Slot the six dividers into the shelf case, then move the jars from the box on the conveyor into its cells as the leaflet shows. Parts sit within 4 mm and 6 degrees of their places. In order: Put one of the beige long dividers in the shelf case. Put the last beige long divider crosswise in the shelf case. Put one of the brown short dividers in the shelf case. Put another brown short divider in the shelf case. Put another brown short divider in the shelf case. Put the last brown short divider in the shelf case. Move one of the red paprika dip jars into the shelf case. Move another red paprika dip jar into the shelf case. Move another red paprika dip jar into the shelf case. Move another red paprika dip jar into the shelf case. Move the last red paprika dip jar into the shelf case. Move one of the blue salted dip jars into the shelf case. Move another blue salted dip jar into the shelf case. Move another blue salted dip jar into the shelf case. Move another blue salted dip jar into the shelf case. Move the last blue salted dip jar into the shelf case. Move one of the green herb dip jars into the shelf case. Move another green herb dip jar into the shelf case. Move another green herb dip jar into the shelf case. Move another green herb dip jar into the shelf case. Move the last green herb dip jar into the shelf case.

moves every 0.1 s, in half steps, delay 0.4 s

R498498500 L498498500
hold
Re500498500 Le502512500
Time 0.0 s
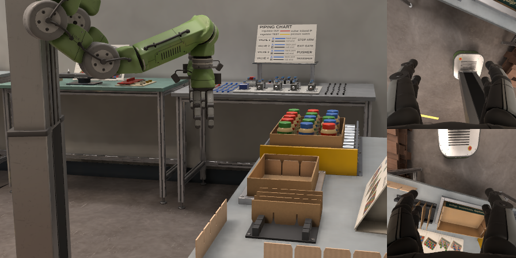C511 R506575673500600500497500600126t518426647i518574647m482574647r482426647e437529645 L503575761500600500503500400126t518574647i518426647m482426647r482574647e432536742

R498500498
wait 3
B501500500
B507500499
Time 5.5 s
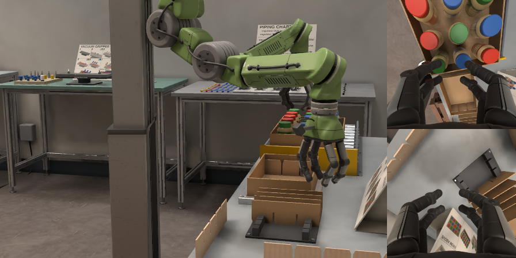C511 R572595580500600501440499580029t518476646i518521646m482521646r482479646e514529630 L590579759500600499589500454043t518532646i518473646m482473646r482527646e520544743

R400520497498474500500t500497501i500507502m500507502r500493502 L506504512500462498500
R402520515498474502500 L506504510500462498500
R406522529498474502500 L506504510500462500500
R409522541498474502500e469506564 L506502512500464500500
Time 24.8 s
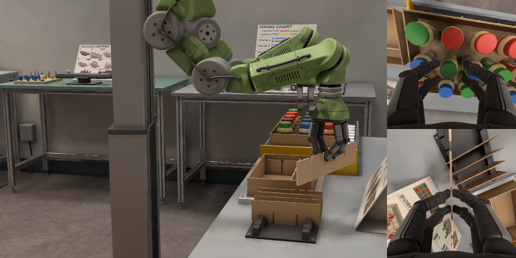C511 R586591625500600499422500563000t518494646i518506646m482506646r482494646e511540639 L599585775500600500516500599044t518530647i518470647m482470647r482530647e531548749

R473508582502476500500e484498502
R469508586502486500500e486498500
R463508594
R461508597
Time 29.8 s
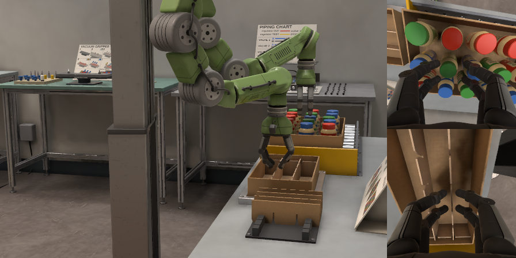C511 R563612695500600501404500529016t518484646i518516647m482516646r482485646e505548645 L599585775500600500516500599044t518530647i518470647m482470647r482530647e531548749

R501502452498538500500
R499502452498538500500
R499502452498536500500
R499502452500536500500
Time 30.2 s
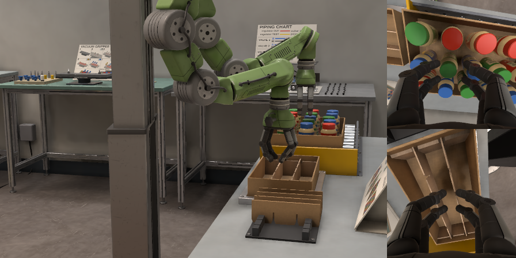C511 R563607686500600501414499551017t518484646i518516647m482516646r482484646e501547642 L599585775500600500516500599044t518530647i518470647m482470647r482530647e531548749

R501502452500538498500
R501502452498538500500
R499502452498536500500
R499502452498536500500
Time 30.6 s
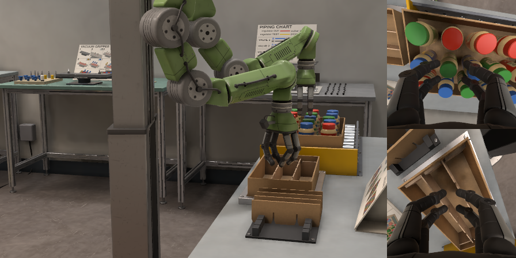C511 R564608676499600500432499573017t518484646i518516647m482516646r482484646e497547639 L599585775500600500516500599044t518530647i518470647m482470647r482530647e531548749

R501502454500536500500
R501502452500538500500
R499502452498538498500
R499502454498536498500
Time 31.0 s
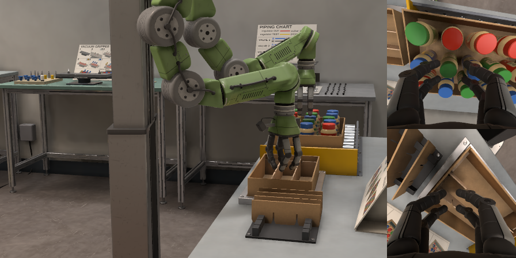C511 R564608665500600500456500590017t518484646i518516647m482516646r482484646e492547638 L599585775500600500516500599044t518530647i518470647m482470647r482530647e531548749

R501502452498536500500
R501500452498536500500
R501502454500536500500
R499504454500536500500
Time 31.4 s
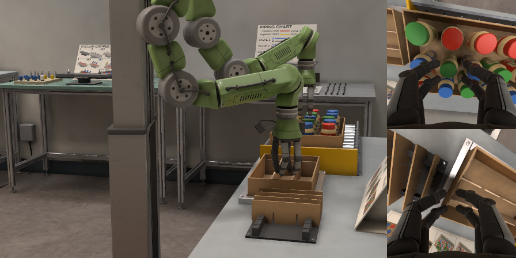C511 R564609655500600500483500599017t518484646i518516647m482516646r482484646e489547639 L599585775500600500516500599044t518530647i518470647m482470647r482530647e531548749

R499508460498530500500
R498510468498524500500
R500512480498516500500
R500512490498508498500
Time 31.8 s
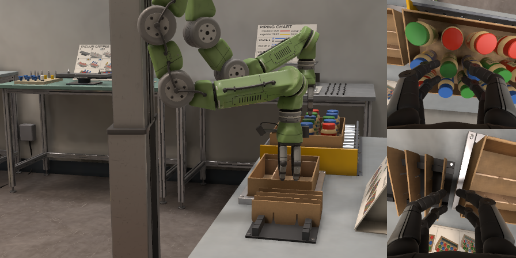C511 R565609644500600501511499599017t518484646i518516647m482516646r482484646e488548640 L599585775500600500516500599044t518530647i518470647m482470647r482530647e531548749

hold
R496502500500500500500
R498500500
hold
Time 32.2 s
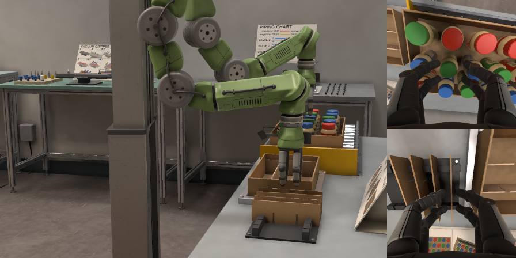C511 R565612639500600500527500596017t518484646i518516647m482516646r482484646e488548642 L599585775500600500516500599044t518530647i518470647m482470647r482530647e531548749

R498500500t500501500i500497500m500498500r500502500
R498512500t500504500i500495500m500496500r500504500
R500526500i500495500m500496500r500504500
R500532500t500504500i500495500m500496500r500504500
R498528500t500504500i500495500m500496500r500504500
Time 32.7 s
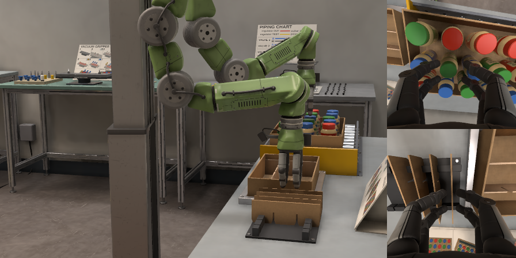C511 R565612638500600500527500596017t518484646i518516647m482516646r482484646e488549642 L599585775500600500516500599044t518530647i518470647m482470647r482530647e531548749

R498516500i500495500m500496500r500504500
Rt500504501i500495500m500495500r500504500
R498498500t500504501i500496500m500495500r500505500
Rt500499500i500499499m500495500r500501500
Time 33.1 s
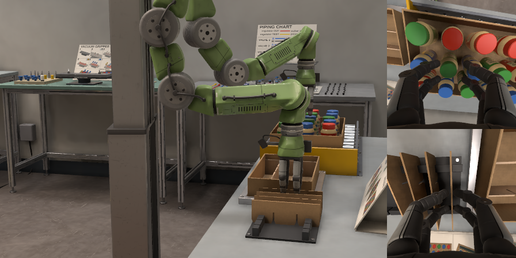C511 R565618639500600500527500596006t518488646i518511647m482512646r482488646e488549642 L599585775500600500516500599044t518530647i518470647m482470647r482530647e531548749

Rt500508495i500486493m500488494r500512494
Rt500517490i500474484m500476485r500524485
R498488498t500524486i500466477m500468478r500534477
R498470498r500533479
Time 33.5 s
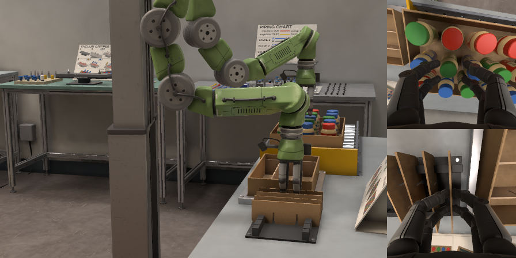C511 R565619639500600500527500596000t518491647i518508648m482508647r482491647e488550642 L599585775500600500516500599044t518530647i518470647m482470647r482530647e531548749

R500446506i500468479m500470480
R502426520
R503426542r500532480
R507444570e520488488
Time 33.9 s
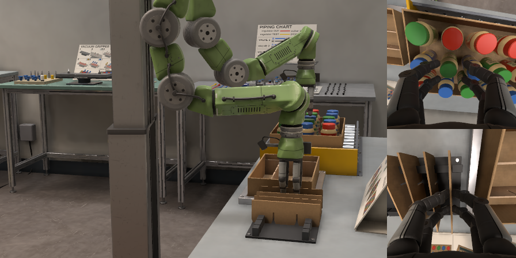C511 R565617639500600500527500596000t518493645i518506646m482506645r482493646e488550642 L599585775500600500516500599044t518530647i518470647m482470647r482530647e531548749

R513462590e532492490
R515476600e540496497 Le500508500
R515484604
R513490604
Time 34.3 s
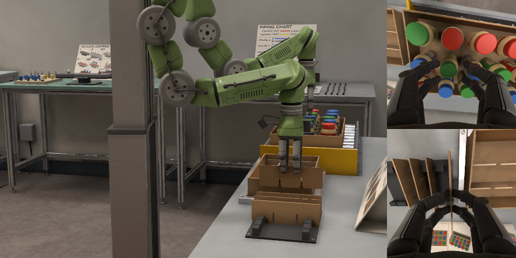C511 R566604643501600500527500596000t518493645i518506646m482506646r482493646e488547641 L599585775500600500516500599044t518530647i518470647m482470647r482530647e531548749

R513492604
R513496604
R513496604
R513494604
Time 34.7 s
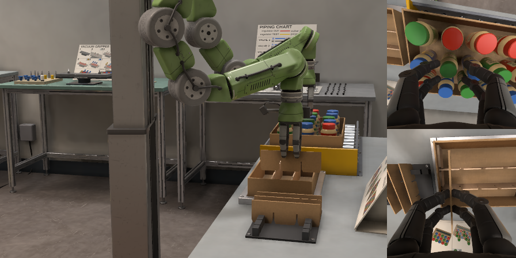C511 R569598667500600499527501596000t518493645i518506646m482506646r482493646e497546640 L599585775500600500516500599044t518530647i518470647m482470647r482530647e531549749

R513494604
R513496602
R513500594
R509506574
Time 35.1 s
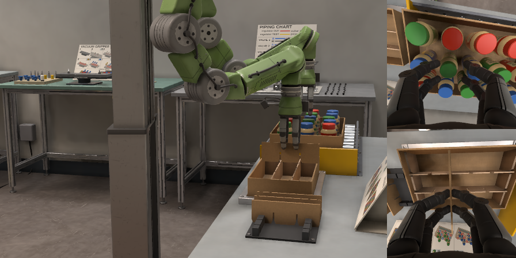C511 R573597690500600499527501596000t518493645i518506646m482506646r482493646e508547646 L599585775500600500516500599044t518530647i518470647m482470647r482530647e531549749

R505510548
R502512524
R498510506
hold
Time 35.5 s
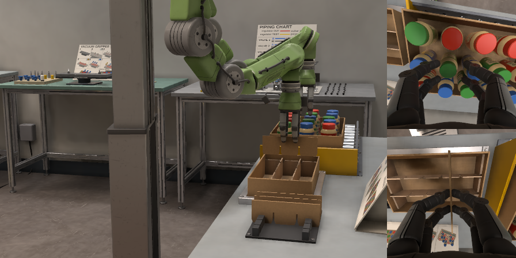C511 R575597709500600499527501596000t518493645i518506646m482506646r482493646e519545658 L599585775500600500516500599044t518530647i518470647m482470647r482530647e531549749

R498500498
R498500500502500500500
hold
hold
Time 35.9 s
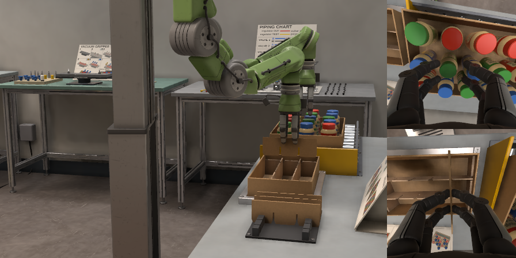C511 R576600716500600499527501596000t518493645i518506646m482506646r482493646e522545662 L599585775500600500516500599044t518530647i518470647m482470647r482530647e531549749

R498508498
R498520498
R498526498
R498528498500502500500
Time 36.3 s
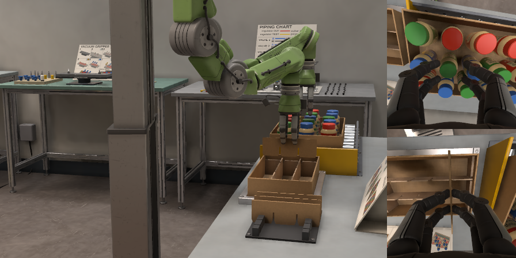C511 R576600716500600500527500596000t518493645i518506646m482506646r482493646e522545662 L599585775500600500516500599044t518530647i518470647m482470647r482530647e531549749

R498528498
R498532498
R498540498
R498548498
